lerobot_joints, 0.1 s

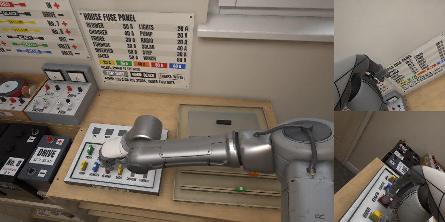R joints 65 42 -90 108 67 -29 -5, 549 8 83, 5 6 -100, 5 100 7, 22, tips 15 30 134, 26 69 135, 6 68 135, -11 43 67. L joints 98 41 -48 93 69 -106 65, 688 70 619, 0 0 -100, -100 0 0, 104, tips 9 10 133, 25 -112 135, 7 -113 135, -11 -113 131. Torso joints 834. Base. Camera 257 -187 711, 65 4 -76, 2 -100 -3
{"right_j1.pos": 64.6, "right_j2.pos": 42.1, "right_j3.pos": -89.6, "right_j4.pos": 108.2, "right_j5.pos": 66.9, "right_j6.pos": -29.4, "right_j7.pos": -4.6, "right_grip.pos": 21, "right_thumb_x.pos": 15.3, "right_thumb_y.pos": 30.4, "right_thumb_z.pos": 133.7, "right_index_x.pos": 26.1, "right_index_y.pos": 69.1, "right_index_z.pos": 135.0, "right_middle_x.pos": 6.2, "right_middle_y.pos": 68.4, "right_middle_z.pos": 135.4, "right_ring_x.pos": -10.5, "right_ring_y.pos": 43.5, "right_ring_z.pos": 66.9, "left_j1.pos": 97.9, "left_j2.pos": 41.2, "left_j3.pos": -48.3, "left_j4.pos": 93.3, "left_j5.pos": 69.3, "left_j6.pos": -105.5, "left_j7.pos": 65.5, "left_grip.pos": 100, "left_thumb_x.pos": 8.8, "left_thumb_y.pos": 9.9, "left_thumb_z.pos": 133.1, "left_index_x.pos": 24.9, "left_index_y.pos": -112.5, "left_index_z.pos": 134.8, "left_middle_x.pos": 6.5, "left_middle_y.pos": -112.6, "left_middle_z.pos": 135.3, "left_ring_x.pos": -11.3, "left_ring_y.pos": -113.2, "left_ring_z.pos": 131.3, "t1.pos": 833.6, "forward.pos": 0.0, "left.pos": 0.0, "turn_left.pos": 0.0}

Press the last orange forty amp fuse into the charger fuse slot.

{"right_j1.pos": 65.2, "right_j2.pos": 42.5, "right_j3.pos": -89.5, "right_j4.pos": 108.8, "right_j5.pos": 67.6, "right_j6.pos": -29.7, "right_j7.pos": -4.5, "right_grip.pos": 19, "right_thumb_x.pos": 15.5, "right_thumb_y.pos": 32.8, "right_thumb_z.pos": 134.8, "right_index_x.pos": 26.0, "right_index_y.pos": 69.0, "right_index_z.pos": 135.8, "right_middle_x.pos": 6.2, "right_middle_y.pos": 68.8, "right_middle_z.pos": 135.4, "right_ring_x.pos": -10.5, "right_ring_y.pos": 43.4, "right_ring_z.pos": 70.7, "left_j1.pos": 97.9, "left_j2.pos": 41.1, "left_j3.pos": -48.3, "left_j4.pos": 93.2, "left_j5.pos": 69.3, "left_j6.pos": -105.5, "left_j7.pos": 65.5, "left_grip.pos": 100, "left_thumb_x.pos": 8.8, "left_thumb_y.pos": 9.9, "left_thumb_z.pos": 133.1, "left_index_x.pos": 24.9, "left_index_y.pos": -112.5, "left_index_z.pos": 134.8, "left_middle_x.pos": 6.5, "left_middle_y.pos": -112.6, "left_middle_z.pos": 135.3, "left_ring_x.pos": -11.3, "left_ring_y.pos": -113.2, "left_ring_z.pos": 131.3, "t1.pos": 833.5, "forward.pos": 0.1, "left.pos": 0.2, "turn_left.pos": 0.0}
